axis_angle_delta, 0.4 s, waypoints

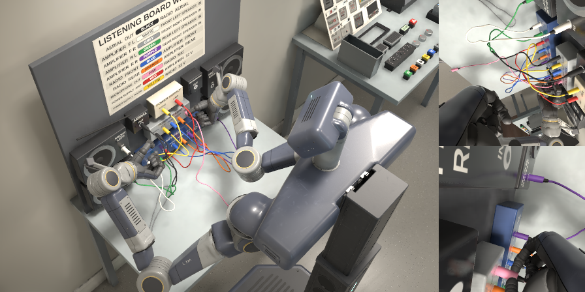R 622 -63 226, 50 79 -35, 0 -40 -92, 0, tips 18 38 105, 18 60 108, 7 45 63, -10 43 56, -22 42 51. L 478 190 411, 22 -97 13, 10 15 98, 12, tips 18 -28 106, 17 -67 108, 6 -44 74, -10 -40 66, -21 -39 59. Base. Camera -272 718 1571, 42 -45 -79, -71 -70 2

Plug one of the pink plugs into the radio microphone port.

right position: -0.2 0.0 0.1; rotation: -0.38 -0.53 0.75 0.1; thumb: 0.0 0.4 -0.2; index: 0.1 -0.5 -0.2; middle: 0.0 -0.1 0.0; ring: 0.0 0.0 0.0; little: 0.1 -0.1 0.1
left position: -0.1 0.0 0.0; gripper: 1.3; thumb: -0.1 0.0 0.0; index: 0.0 0.0 0.0; middle: 0.0 0.0 0.0; ring: 0.0 0.0 0.0; little: 0.0 0.0 0.0
